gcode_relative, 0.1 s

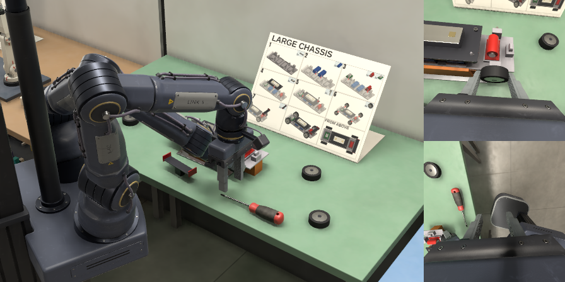R 309 -332 217, 0 0 -100, -93 -36 0, 48. L 471 -80 57, 65 26 -71, 37 -93 0, 55. Base. Camera -326 -1349 1101, 42 73 -54, 86 -50 -1

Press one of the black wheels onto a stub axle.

T2 G91 G1 X0.0 Y0.0 Z0.0 A0.0 B0.0 C0.0 S45.5
